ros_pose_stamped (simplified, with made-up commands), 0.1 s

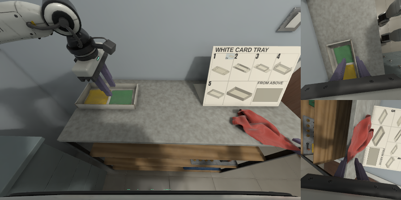R 289 -607 908, 85 -1 -53, 53 -1 85, 30. L 477 172 1054, 18 -7 -98, -98 8 -19, 40. Base. Head 0 49. Camera 148 0 1354, 66 0 -75, 0 -100 0
right_pose: {position: {x: 0.2894, y: -0.6071, z: 0.9078}, orientation: {x: 0.624, y: 0.614, z: 0.343, w: 0.342}}
right_gripper: {position: 0.0304}
left_pose: {position: {x: 0.4774, y: 0.1716, z: 1.0536}, orientation: {x: -0.673, y: 0.734, z: -0.086, w: 0.044}}
left_gripper: {position: 0.0401}
base: {forward: 0.0000, left: 0.0000, turn_left: 0.000}
head: {pan: 0.000, tilt: 0.848}

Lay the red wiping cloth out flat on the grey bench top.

right_pose: {position: {x: 0.2894, y: -0.6081, z: 0.9068}, orientation: {x: 0.624, y: 0.614, z: 0.343, w: 0.341}}
right_gripper: {position: 0.0004}
left_pose: {position: {x: 0.4773, y: 0.1713, z: 1.0540}, orientation: {x: -0.673, y: 0.734, z: -0.086, w: 0.044}}
base: {forward: -0.0001, left: 0.0000, turn_left: 0.000}
